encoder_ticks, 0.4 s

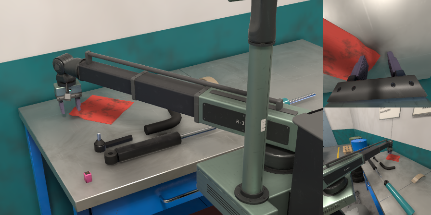R joints -26 228 228 0 -90 -147, 816 379 932, 0 0 -100, 12 99 -1, 50. Torso joints 645. Base. Camera -862 843 1807, 79 -41 -46, -47 -88 -3
1748,228,228,2046,1021,376,50,645,0,0,2048

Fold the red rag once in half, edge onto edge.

1749,227,227,2048,1022,378,50,645,0,0,2048
